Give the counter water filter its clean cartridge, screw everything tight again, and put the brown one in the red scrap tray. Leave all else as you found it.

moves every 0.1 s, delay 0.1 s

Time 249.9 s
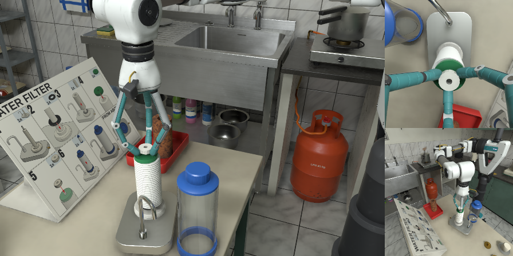C530 R476606411501600500421501561023t500482699i517509699m485507699e526531484

R499498500501549501500
R499498500501548501500i481492493m521489491
R500498500500548500500
R500499500500549500500
R500499500500549500500
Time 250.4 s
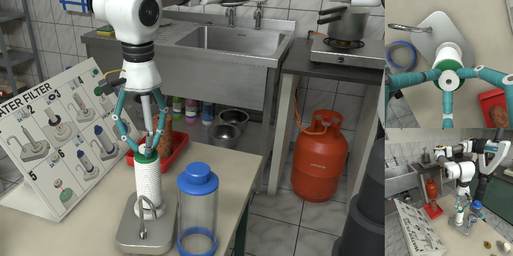C530 R476606411501600500473500596023t500482699i516509699m484507699e526532484

R500499500501549500500
R500499500501548501500
R500499500501548501500
R500499500501549501500
R500498501500549500500
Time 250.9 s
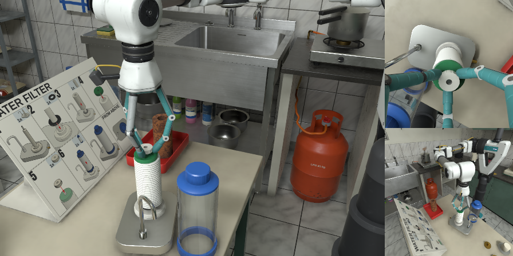C530 R476606410501600500531500595023t500482699i516509699m484507699e526533484

R500498501500549500500
R500498501500549500500
R500499501501549500500
R500499501501548500500
R500499501501548500500
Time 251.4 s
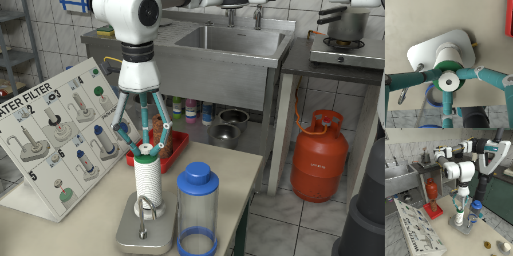C530 R476606410500600499585500552023t500482699i516510699m484507699e526534484

R501499501501548500500i483490493m523490491
R501499501500549500500
R501499501500549500500
R501499501501549500500
R501499501501549500500
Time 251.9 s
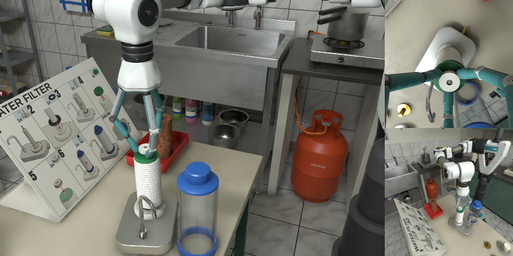C530 R476606410500600499600500491023t500483699i516510699m484508699e526535484

R501499501501549500500e500507499
R501499501501548500500
R502498501501548500500
R502498500501548500500
R502498500501549500500
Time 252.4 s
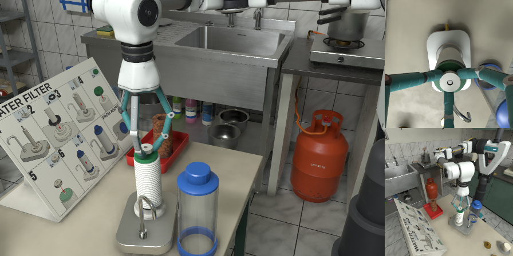C530 R476606410500600500574500433023t500484698i516510699m484509699e527536484

R502498499500549500500
R502498499500549500500
R502498499500548500500i480490493m522487491
R502498499501540500500t499513496i480491493m522486490
R502498499501527500500
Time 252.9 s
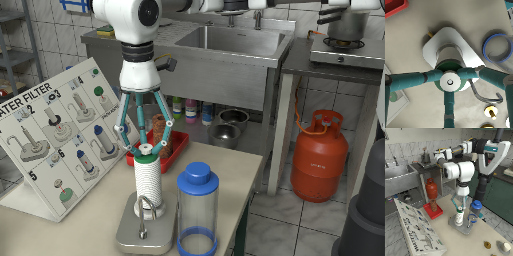C530 R476606410500600500519500402023t500484698i517510699m485509699e527538484

hold
hold
hold
hold
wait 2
R501497499t500507498i490495497m511494496
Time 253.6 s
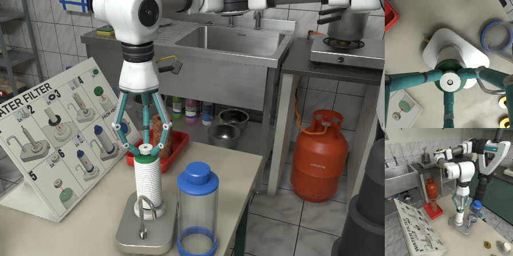C530 R476606410500600501502501400023t500484698i516510699m484509699e527538484

R501497499500496500500t500501500i500500501m500500501
R501497498500477500500t500499500i501500500m499500500
R501497498500455500500t500498500i501500500m499501500
R501498498500437500500t500498499i502501499m499501499
R501499497500429500500t500498500i503502500m499502500
R500500498500426500500t500495501i503502500m496503500
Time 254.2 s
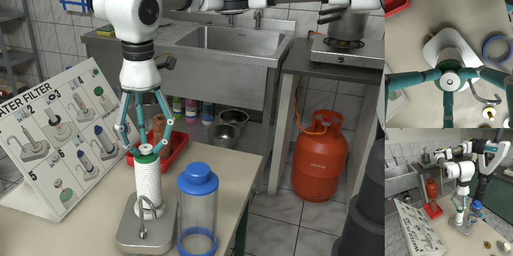C530 R476605410500600500536501407028t500481699i518511700m481510700e526537483

R500500499500424500500t500495501i502501500
R500500499500424500500i502500500
R501500499500423500500t500498500m500500499
R501500498500424500500
R501499498500423500500
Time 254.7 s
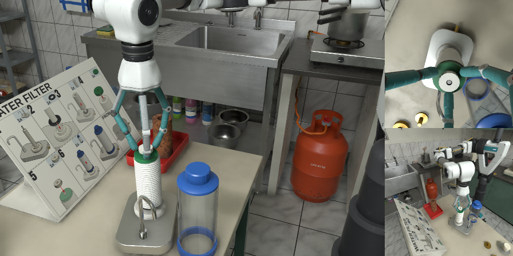C530 R476606410500600500595500470037t500476699i521513699m478513700e526535483

R501499499500423500500
R501499500500423500500
R501499500500424500500
R501499500500424500500
R501498499500424500500
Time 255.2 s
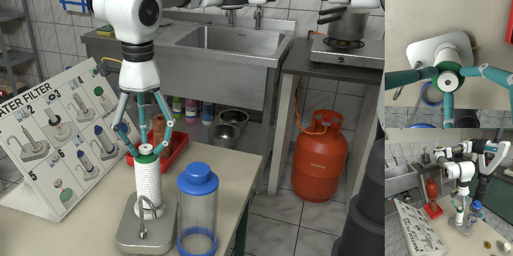C530 R476606411500600500575500566037t500475699i522513699m478512699e526534484

R501499499500423500500
R501499498500423500500
R501499499500423500500
R501499499500424499500
R501499499500424499500
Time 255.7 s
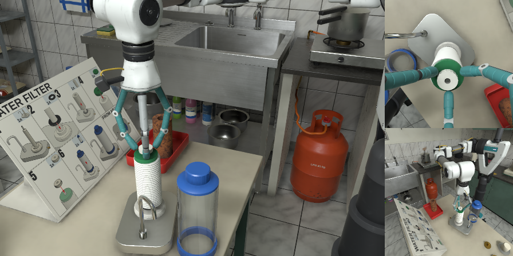C530 R476606411500600500474500596037t500475699i522513699m478512699e526532484

R501499499500424499500
R501499498500423500500
R501499498500423500500
R501499498500427500500
R501499499500446500500
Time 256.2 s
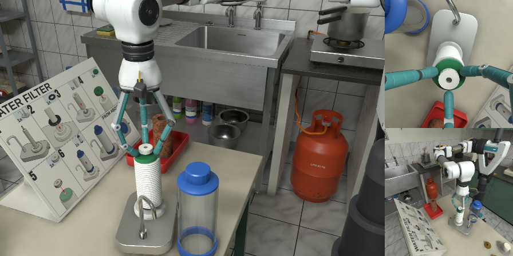C530 R476606411501600501407501538037t500475699i522513699m478512699e526531484

hold
R500499499500486500500
Rt500502500i498499500m501499500
Rt500505500i496497500m503498500
hold
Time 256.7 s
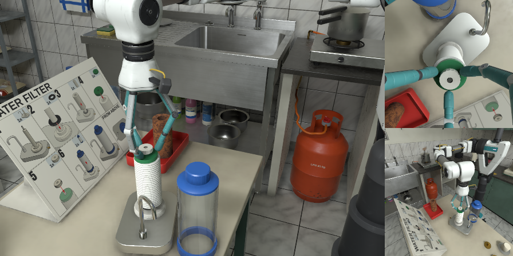C530 R476606411500600501402501482037t500475699i522513699m478512699e526531484

Rt500504500i496498500m503498500
Rt500505500i495498500m503498501
Rt500500501i499500500m503498501
Rt500499500m504498501
Rm505498500
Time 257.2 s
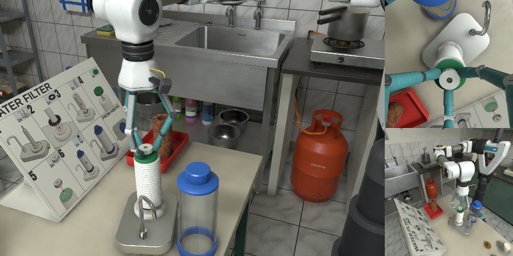C530 R476605411500600501402501481027t500480700i518511700m483509700e526531484

Ri500500499m506497499
Rt500504499i496497498m504498498
Rt500510497i488493496m511494495
Rt500513496i483491495m516491494
hold
Rm515492494
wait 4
R502498498
hold
hold
hold
R502498498500508500500
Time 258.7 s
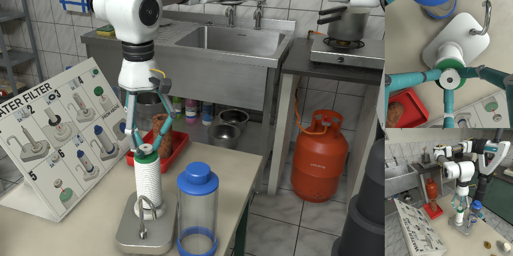C530 R475606411500600501402501481023t500482699i518510699m487507699e526531484

R502498498500522500500t500512496i481490493m518491493
R502498498500535500500t500513496i479489492m520490492
R501498498500543500500t500515495i477488491m522489491
R501499498500546500500
R500499498500548500500t500509497i484491494m516493494
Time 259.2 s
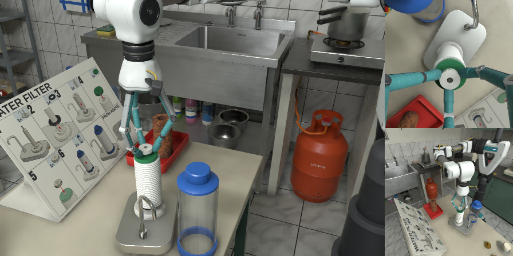C530 R476606411501600501400501509022t500482699i517510699m487507699e526531484

R500498498500548500500
R500498497500548500500t500511497i482490493m518492493
R500499497500548500500t500514496i480490492m520491492
R500499497501548500500t500515495i478489491m522490491
R499499497501549500500
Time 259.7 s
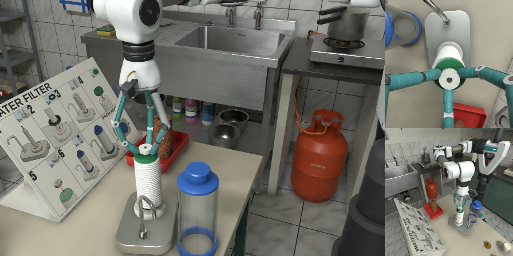C530 R476606411501600500425501567022t500482699i517510699m487507699e526532484

R499499498501549500500m523490491
R499499498500549501500i479488492m522491492
R499499499500548501500
R499499499500548501500
R499499500500548501500
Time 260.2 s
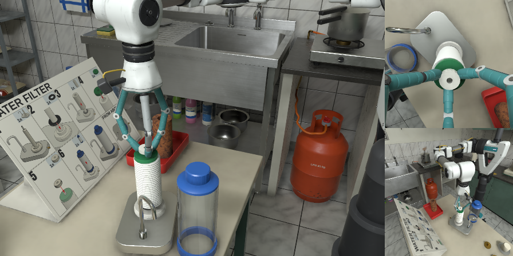C530 R477606411501600500481500598022t500482698i516510699m486507699e526533483

R498498500501548501500m523491491
R498498500501548500500
R498498500501549500500
R498499501500549501500
R499499501500549501500
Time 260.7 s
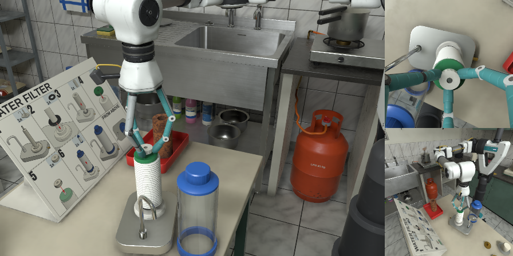C530 R477606410501600500543500590022t500482698i517510699m486507699e526533483

R499499501501548501500
R499499502501548500500
R499500502501548500500
R499499502501549500500
R500499503501549501500
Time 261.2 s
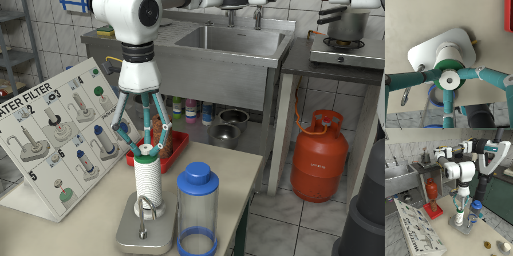C530 R477606410501600499585500552022t500482698i516511699m486507699e526534483

R500499503501549501500i479487492m524492491
R501499499500488500500
hold
hold
R501499500
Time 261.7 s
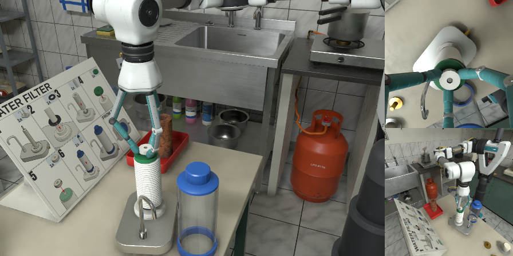C530 R476606410500600499598500517022t500483698i516511699m486507699e526535484

hold
hold
Rt500507498i488492496m514496496
R501499501500496500500t500501500i499499500m501500500
R500499501500478500500t500499500i501500500m499500500
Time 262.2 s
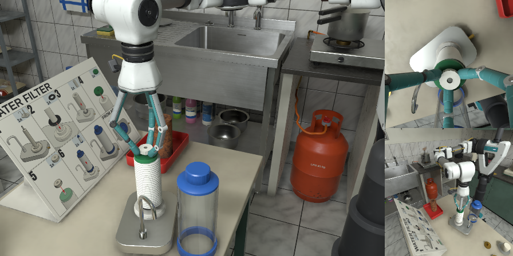C530 R476606410500600499595500532022t500482698i517511699m486507699e526534484

R500499501500456500500t500499500i501501500m499501500
R500499500500439501500t500498500i502501500m500502500
R501499499500430501500t500498500i503501500m500503500
R501499499500427501500t500495500i504501500m496507499
R501499499500426500500m495506499
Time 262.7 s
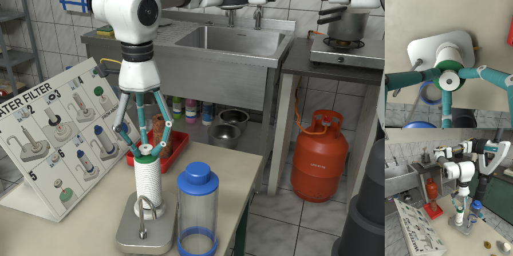C530 R476606410501600499565500576029t500479699i519512699m482508700e526534484

R501499499500425500500m496503499
R501499498500425500500t500499501
R501500498499425500500
R501500498499425500500
R501500498499426500500
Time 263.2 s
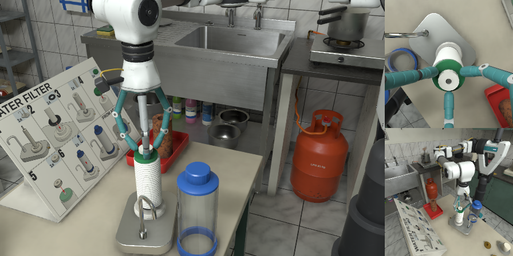C530 R476606411501600500472501596038t500475699i522513699m478513699e526532484

R501499498500426500500
R501499498500426500500
R501499498500425500500
R501499498499425500500
R501499499499429500500
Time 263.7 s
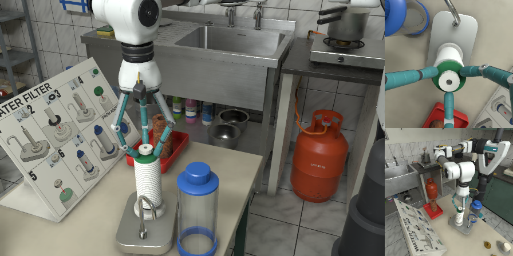C530 R476606410501600500404501530038t500475700i522513699m478513699e526532483

R501499499499447500500
hold
hold
hold
hold
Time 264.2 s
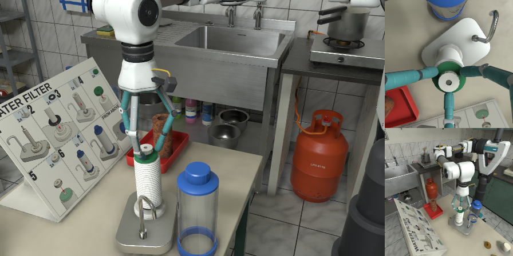C530 R476606410501600500406501465038t500475700i522513699m478513699e526531484

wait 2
R501498498501500501500
Rt500503500i498499500m502499500
R501497498t500505500i496497500m503498500
R501498499501500501500t500505500m503498500
Rt500505500i496498500m503498500
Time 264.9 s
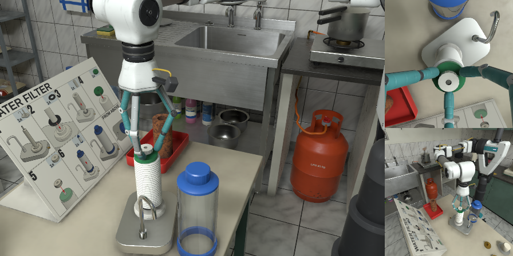C530 R476606410501600501407501464033t500478700i520512699m479512699e526531484

Rt500505500i496498500m503498500
Rt500500499i496498500m503498500
Rt500500499i496498500m503498500
Rt500507498i495497498m505497499
Rt500516496i486492494m514492495
Rt500523493i477487490m523487491
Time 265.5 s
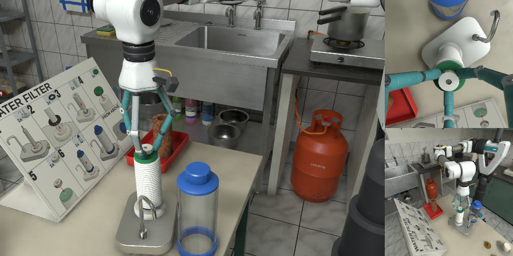C530 R476605410500600501407500464025t500481699i516509699m483510699e526531484

Rt500523492i475485489m525486489
Rt500521492
hold
hold
hold
hold
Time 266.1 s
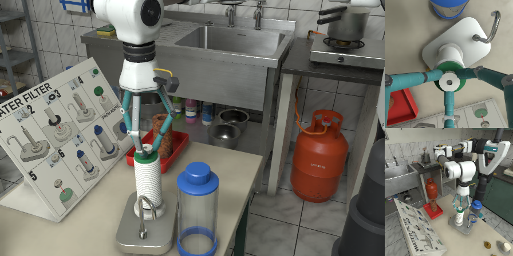C530 R476606410500600501407500464022t500483699i515508699m484510699e526531484

R500498498500507500500
R500498498500520500500t500520493i474487489m524484489
R500498498500533500500
R500498498500541501500
R500499498500544501500
